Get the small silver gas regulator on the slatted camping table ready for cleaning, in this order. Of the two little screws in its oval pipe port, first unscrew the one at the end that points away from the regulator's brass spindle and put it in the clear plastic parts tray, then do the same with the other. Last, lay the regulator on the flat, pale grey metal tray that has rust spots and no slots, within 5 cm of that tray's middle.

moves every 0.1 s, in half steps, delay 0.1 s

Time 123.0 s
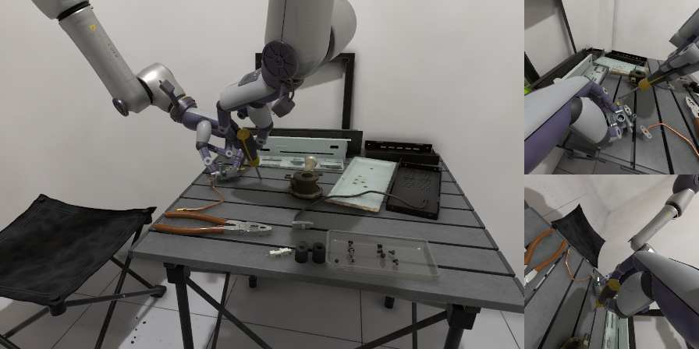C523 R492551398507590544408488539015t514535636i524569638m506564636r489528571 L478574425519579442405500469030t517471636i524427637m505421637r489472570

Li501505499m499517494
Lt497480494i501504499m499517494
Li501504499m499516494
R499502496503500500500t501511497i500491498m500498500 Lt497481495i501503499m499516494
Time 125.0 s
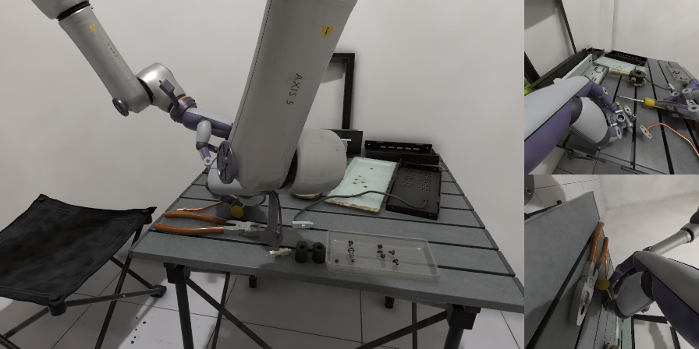C523 R489574387514569571407484533017t513534636i524569638m506566637r489528571 L478574425519579442405500469031t517471636i524427637m505421637r489472570

Lt497481494i501504499m499516494
Li501504499m499516494
Rt501504499i500496499m500499500 Lt497482495i501503499m499515494
Rt500501500i500499500m500499500 Lt497481495i501504499m499516494
Rt500499500i500501500m500501500 Lt497480494i501504499m499516494
Rt500498500i500502500m500502500 Lt497479494i501505499m499517494
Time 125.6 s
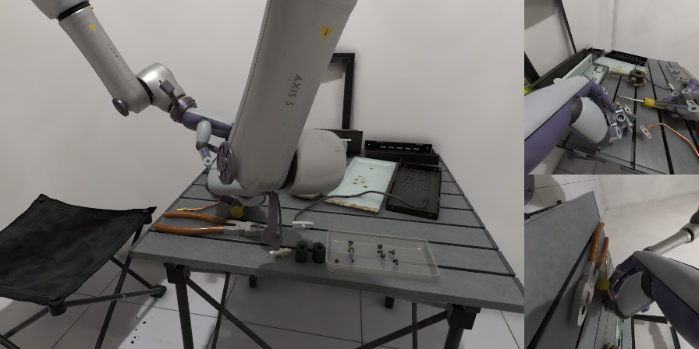C523 R489574387514569571407484533018t512534636i524569638m506566637r489528571 L478574425519579442405500469031t517471636i524427637m506421637r489472570

Rt500498500i500502500m500503500 Li501505499m499517494
R500500500t500497500i500503500m500503500 Li501505499m499517494
Rt502495500i500505499m500508500r500500506 Li501505499m499517494
Rt503496501m500507501r500501510 Li501505499m499517494
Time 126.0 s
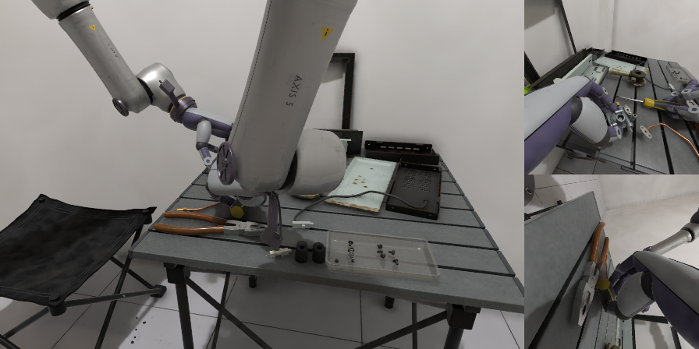C523 R489574387514570570407484534023t512531636i524572638m506569637r489528571 L478574425519579442405500469031t517471636i524427637m505421637r489472570

Rt503498501i500502500r500501512 Li501505499m499517494
Rt503499500r500502510 Li501505499m499517494
Rt502495500i500504500m500505500r500502508 Li501505499m499517494
Rt501494500i501505500m500506500 Li501504499m499517494
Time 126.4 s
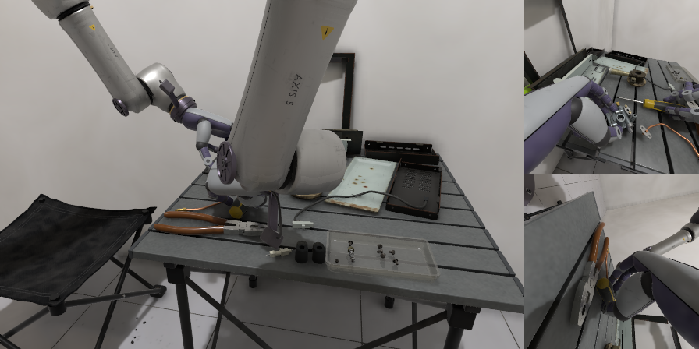C523 R489574387514570570407484534032t515528637i525576638m506576638r489529583 L478574425519579442405500469031t517471636i524427637m506421637r489472570

Rr500501503 Li501504499m499517494
Rm500502500 Lt498480494i501504499m499517494
Li501504499m499517494
Li501504499m499517494
Li501505499m499517494
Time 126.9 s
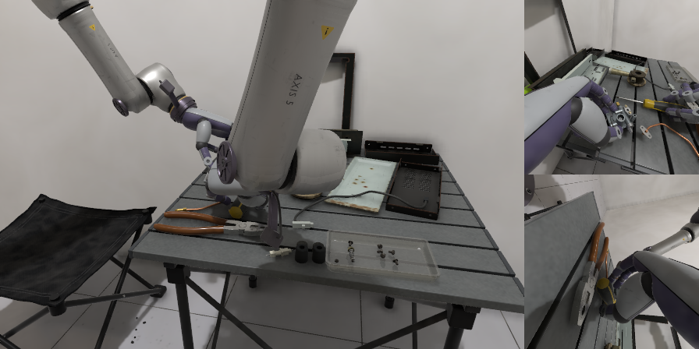C523 R489574387514570570407484534043t516522637i525581638m505581638r489531588 L478574425519579442405500469031t517471636i524427637m505421637r489472570

R500496500 Lt497479494i501505499m499517494
Li501505499m499517494
Li501505499m499517494
R500500500 Li501505499m499517494
Li501505499m499517494
Li501504499m499517494
R500500497501494501500 Li501504499m499517494
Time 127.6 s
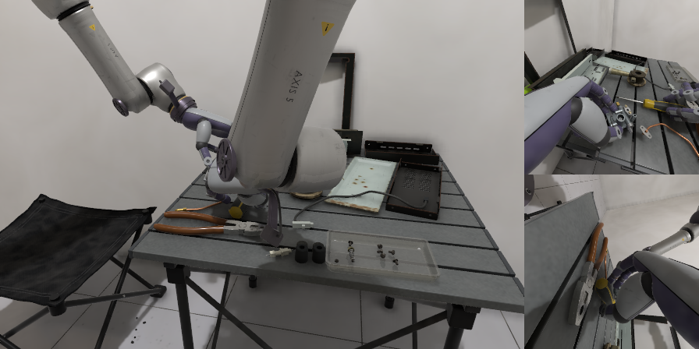C523 R489574387514570570407484534043t516522637i525581638m505581638r489531588 L478574425519579442405500469030t517471636i524427637m506421637r489472570

R501502486501482501500 Li501504499m499517494
R500508479500478503500 Li501504499m499517494
R499514487499486501500 Li501505499m499517494
R500514497 Li501505499m499517494
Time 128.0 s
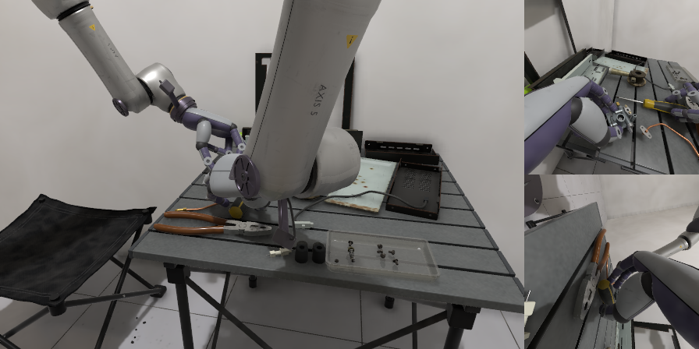C523 R489574384505569572404483524043t516522637i525581638m505581638r489531588 L478574425519579442405500469031t517471636i524427637m505421637r489472570

R500510500t502500500 Li501505499m499517494
Li501505499m499517494
Rt505498501 Li501505499m499517494
Rt506498501 Li501504499m499517494
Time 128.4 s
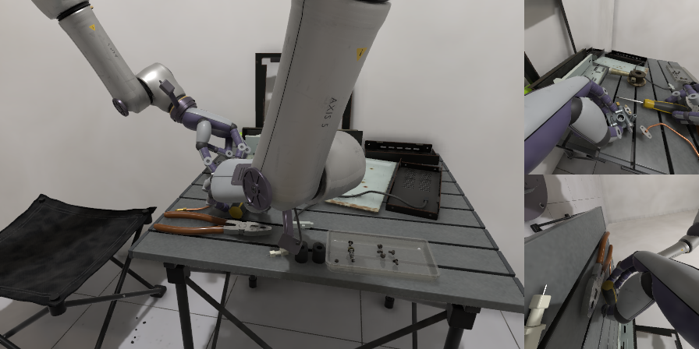C523 R489575384504570572404484522041t513523636i525581638m505581638r489531588 L478574425519579442405500469031t517471636i524427637m506421637r489472570

Rt505504501i499495500m500495500 Li501504499m499517494
Rt504504500 Li501504499m499517494
Rt504505500i499494500m500495500 Li501504499
Rt504505500i499494500m500495500 Li501505499
Ri499494500m500495500 Lt498479494i501505499
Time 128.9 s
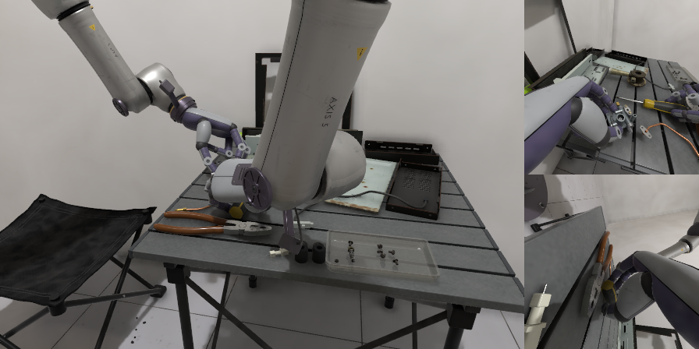C523 R489575384504570572404484522034t513526637i525576638m505576638r489531588 L478574425519579442405500469031t517471636i524427637m505421637r489472570

Rt503505500i499494500m500495500 Li501505499m499517493
Rt503505500i499493499m500495500 Li501505499m499517493
Rt503505500i499492499m500495500 Li501505499
Rt503504500i499492499m500495500 Li501505499m499517494
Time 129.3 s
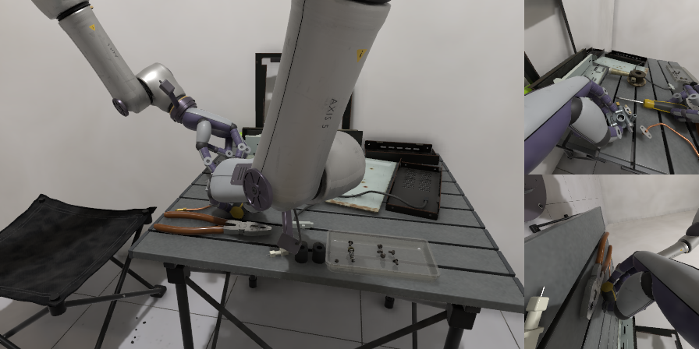C523 R488575384503570572404483521024t514530637i524572639m505570638r489531588 L478574425519579442405500469030t517471636i524427637m506421637r489472570

Rt503501500i500497499m500499499 Li501505499m499517494
Rt503506498i500495498m500497498r500500499 Li501505499m499517494
R501502501t503511497i499493497m500495497r500498495 Li501504499m499517494
R500496500t504514496i499491497m500493497 Li501504499m499517494
R500484500t503513497i499493498r500499495 Li501504499m499517494
R500472500t501509498i500495499m500496499r500499495 Li501504499
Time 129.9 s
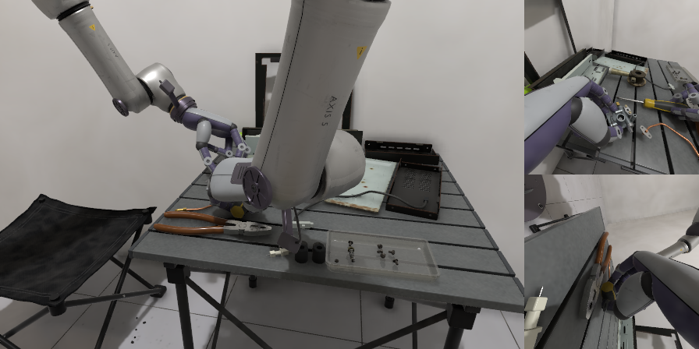C523 R488575384504570572404483522021t516532636i524569638m505569637r489529584 L478574425519579442405500469030t517471636i524427637m506421637r489472570

R501462501r500499495 Li501504499
R501452501r500499495 Li501505499m499517493
R501442504t500509498r500499495 Li501505499m499517493
R500432506t500511498i500494499m500495498r500499495 Li501505499m499517493
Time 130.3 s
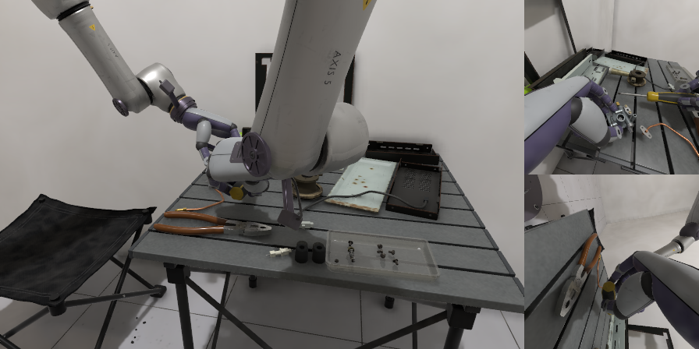C523 R489565384504570571404483522021t516532636i524570638m505569638r489528578 L478574425519579442405500469030t517471636i524427637m505421637r489472570

R501426507499500499500t500512497m500494497r500500495 Li501505499m499517494
R501430510493500495500t500513497i500493498r500500496 Li501505499m499517494
R501438516485498492500r500500497 Li501505499m499517494
R502446520478498488500t500512497r500500498 Li501505499m499517494
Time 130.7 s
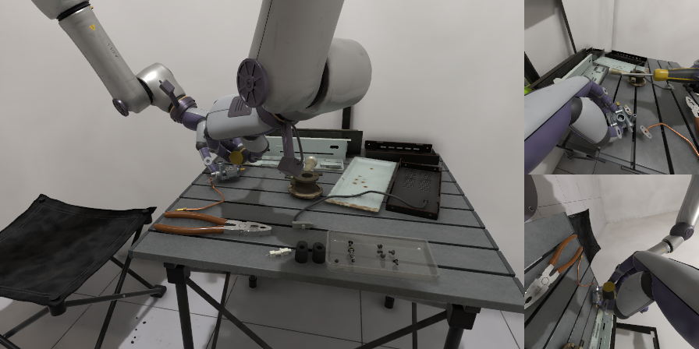C523 R489550386506572569403487522020t515532637i524569638m506569637r489528572 L478574425519579442405500469030t517471636i524427637m506421637r489472570

R502454520477498486500 Li501505499m499517493
R501466516479498489500 Li501504499m499517493
R502476511485500492500 Li501504499m499517493
Li501504499m499517494
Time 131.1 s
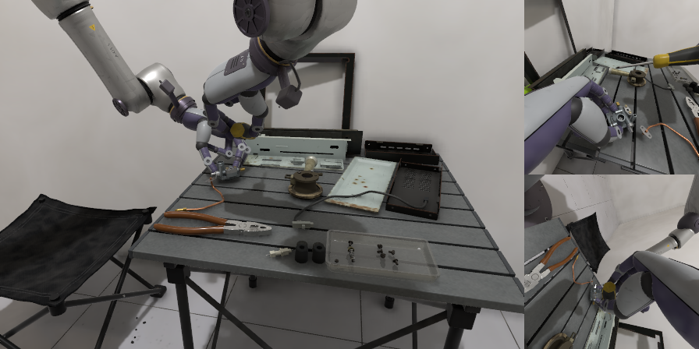C523 R489542389512582556402499522020t515532637i524569638m506569637r489528571 L478574425519579442405500469030t517471636i524427637m505422637r489472570

R499498501 Lt497479494i501504499m499517494
Li501505499m499517494
Rt499512497m500494498 Li501505499m499517493
R501498501500502503500t500518494i499491497m500491496 Li501505499m499517493
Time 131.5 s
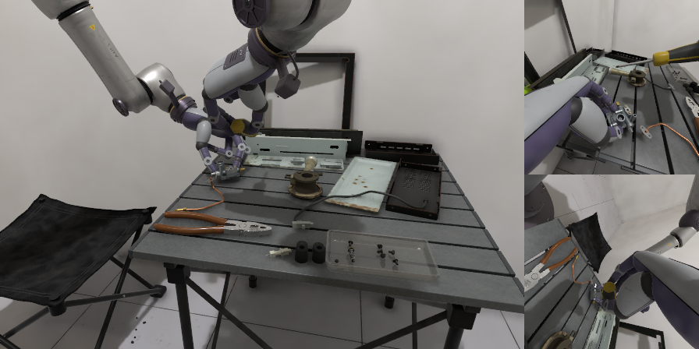C523 R489541389513583555403500523020t515532637i524569638m506569637r489528571 L478574425519579442405500469030t517471636i524427637m505421637r489472570

R501494504495508507500t501525491i499488496m500488495 Li501505499m499517493
R501490507491516514500 Li501505499m499517494
R501486513486522521500i499488496m500486494 Li501504499m499517494
R502484514483528526500 Li501504499m499517494
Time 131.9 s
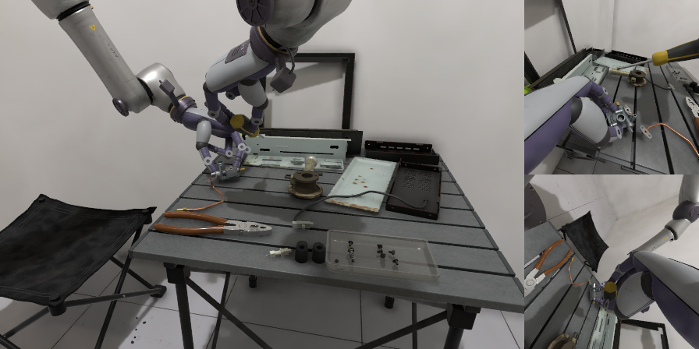C523 R490540390510586550405494531019t514533636i524568638m505569638r489528571 L478574425519579442405500469030t517471636i524427637m506422637r489472570

R502484514483530526500 Li501504499m499517493
R504484513483528526500 Li501504499m499517493
R505482514483528526500 Li501505499m499517493
R504484513483530526500 Li501505499m499517494
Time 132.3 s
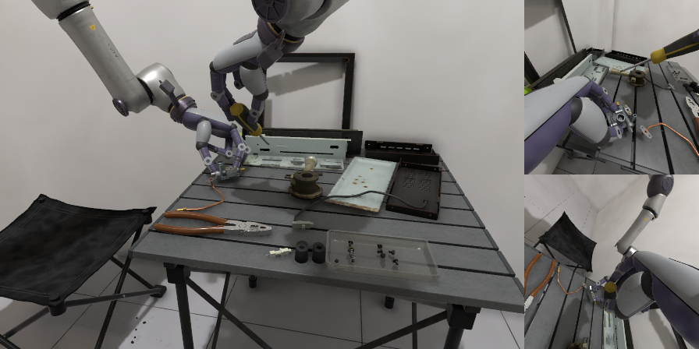C523 R490536393501593536417481552019t513533636i524568638m505569638r489528571 L478574425519579442405500469030t517471636i524427637m505422637r489472570

R504484513483530526500 Li501505499m499517494
R504484513483530526500 Li501505499m499517494
R504484513483528526500 Li501505499m499517493
R505486514483528526500 Li501505499m499517493
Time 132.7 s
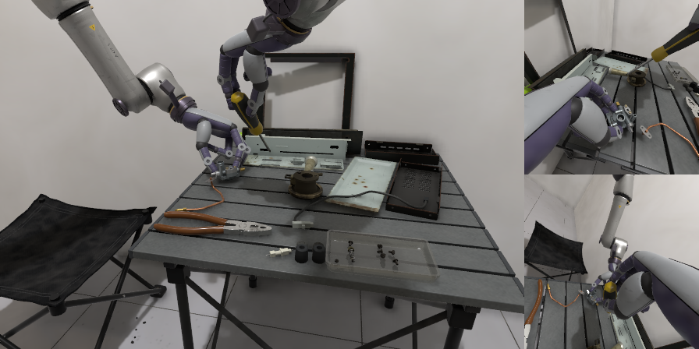C523 R490533395489596524435474572019t513533636i524568638m505569638r489528571 L478574425519579442405500469030t517471636i524427637m505422637r489472570

R504486513483530526500 Li501505499m499517493
R504486513483530526500 Li501504499m499517494
R504486513483528526500 Li501504499m499517494
R504486513483530526500 Li501504499m499517494
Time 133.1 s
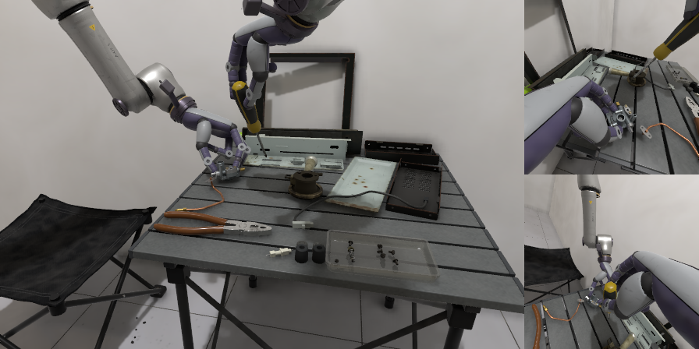C523 R490530397474595516458474587019t513533636i524568638m505569638r489528571 L478574425519579442405500469030t517471636i524427637m505422637r489472570

R504486513483530526500 Li501504499m499517493
R505486512483528526500 Li501505499m499517493
R505486512483528526500 Li501505499m499517493
R504488510485526522500 Li501505499m499517494
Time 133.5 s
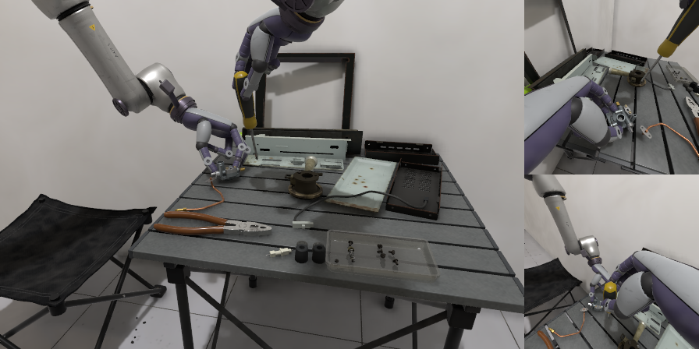C523 R490526400458590511483480597019t513533636i524568638m505569638r489528571 L478574425519579442405500469030t517471636i524427637m506422637r489472570

R502490509489522518500 Li501505499m499517494
R503494506492514512500 Li501505499m499517494
Li501505499m499517493
Li501504499m499517493
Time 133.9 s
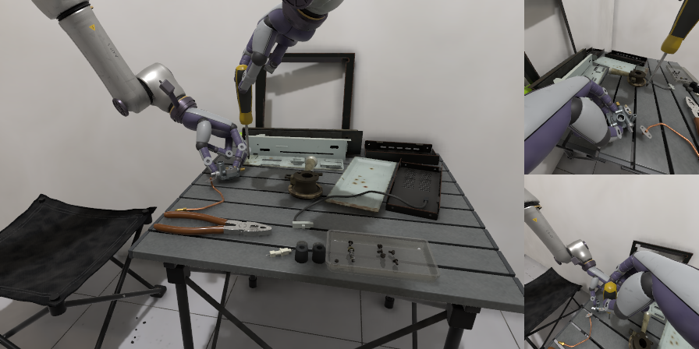C523 R491524401449585511499487599019t513533636i524568638m506569638r489528571 L478574425519579442405500469030t517471636i524427637m506422637r489472570

Li501504499m499517493
R500500500500500500500 Li501504499m499517494
R501500501500510503500 Li501505499m499517494
R500500508497532508500 Li501505499m499517494
R497500511495548510500 Li501505499m499517493
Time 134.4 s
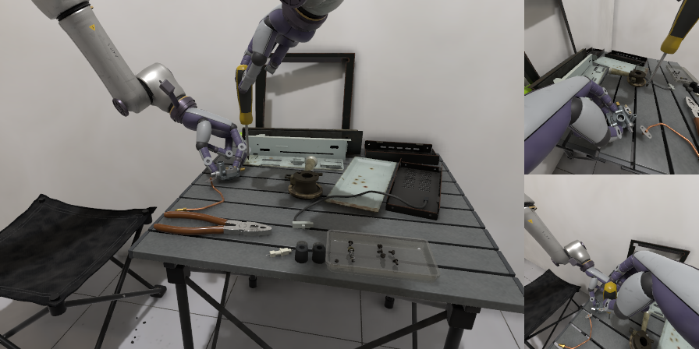C523 R491524402448584514506487599019t513533636i524568638m505569638r489528571 L478574425519579442405500469030t517471636i524427637m506422637r489472570

R496502504497548508500 Li501505499m499517493
R492502500498544504500 Li501505499m499517493
R492502500500544503500t504524492 Li501505499m499517494
R489504499500546503500 Li501504499m499517494
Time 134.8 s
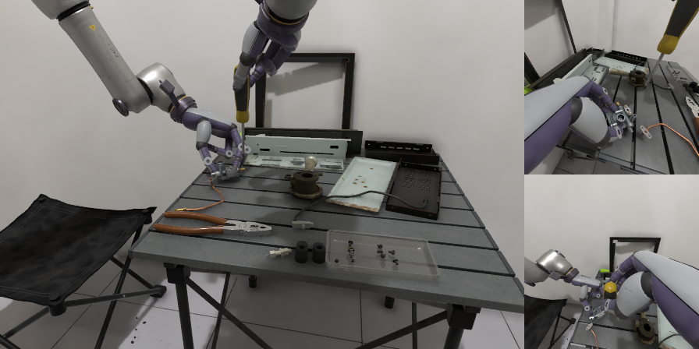C523 R490524404451581531540490591019t513533636i524568638m506569638r489528571 L478574425519579442405500469030t517471636i524427637m505422637r489472570

R489504502498554504500 Li501504499m499517494
R487504501500558506500 Li501504499m499517494
R484504501500562506500 Li501504499m499517493
R483504505498570507500 Li501505499m499517493
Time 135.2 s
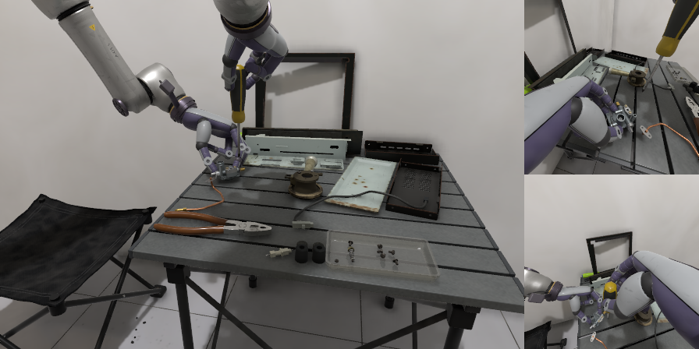C523 R488525404464579550574492567019t514533636i524568638m506569638r489528571 L478574425519579442405500469030t517471636i524427637m505422637r489472570

R478502506498578507500 Li501505499m499517493
R480504505500584508500 Li501505499m499517493
R477504505501586507500 Li501505499m499517494
R476504509501586507500 Li501505499m499517494
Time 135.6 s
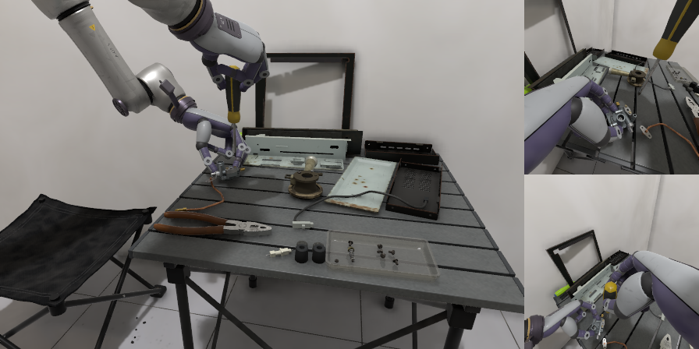C523 R486526406493577563599498514019t514533636i524568638m506569638r489528571 L478574425519579442405500469030t517471636i524427637m506422637r489472570

R474502513500586508500 Li501505499m499517494
R477502513501586510500 Li501505499m499517493
R475502517501592510500 Li501504499m499517493
R477504519499590511500 Li501504499m499517494
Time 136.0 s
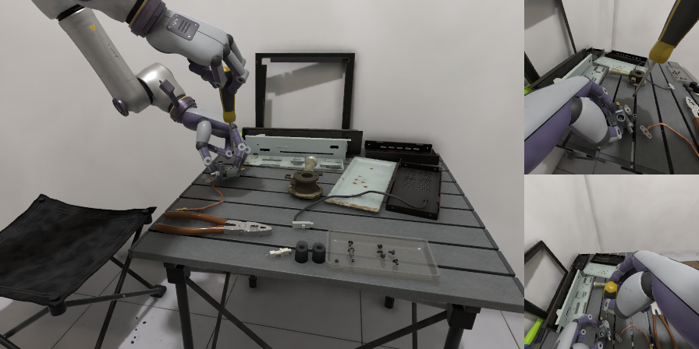C523 R482526407529577557587504450019t514533636i524568638m506569638r489528571 L478574425519579442405500469030t517471636i524427637m506422637r489472570

R477504516501578510500 Li501504499m499517494
R485506511502558509500 Li501505499m499517494
R493512507501530504500 Li501505499m499517493
R501518504500510503500 Li501505499m499517493
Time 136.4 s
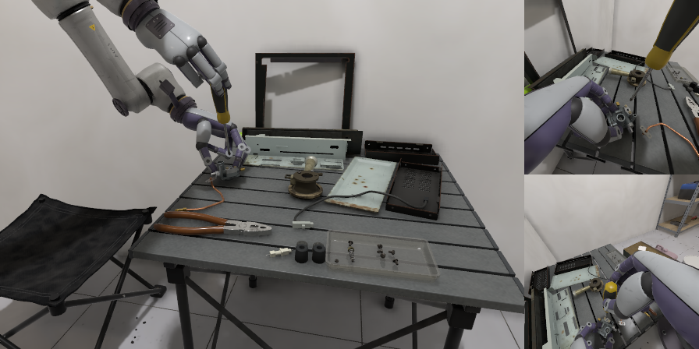C523 R478527409549579536550509414019t514533636i524568638m506569638r489528571 L478574425519579442405500469030t517471636i524427637m506422637r489472570

R503518503 Li501505499m499517493
R503514500 Li501505499m499517494
Li501504499m499517494
R500502500 Li501504499m499517494
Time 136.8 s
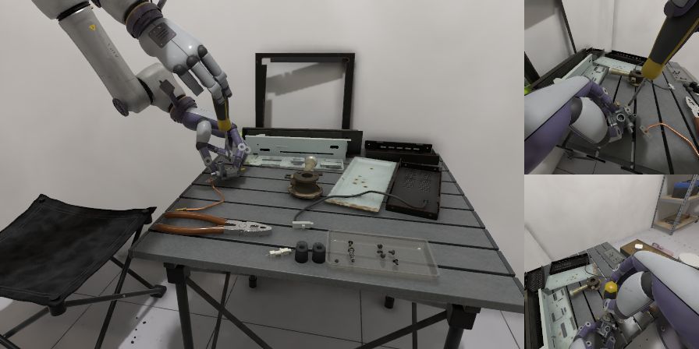C523 R479531410549580535548509413019t514533636i524568638m505569638r489528571 L478574425519579442405500469030t517471636i524427637m505422637r489472570

Li501504499m499517494
Li501504499m499517493
Li501505499m499517493
R507498505495500507500 Li501505499m499517493
R511496506494498511500 Li501505499m499517494
R503498503495498507500 Li501505499m499517494
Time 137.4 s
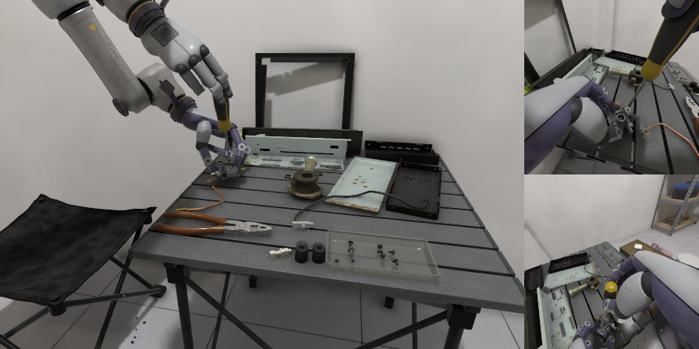C523 R480531410546582534548509413019t514533636i524568638m506569638r489528571 L478574425519579442405500469030t517471636i524427637m505422637r489472570

R496502501497500503500 Li501505499m499517494
R497506500 Li501505499m499517493
R500508500 Li501505499m499517493
R500506500 Li501504499m499517494
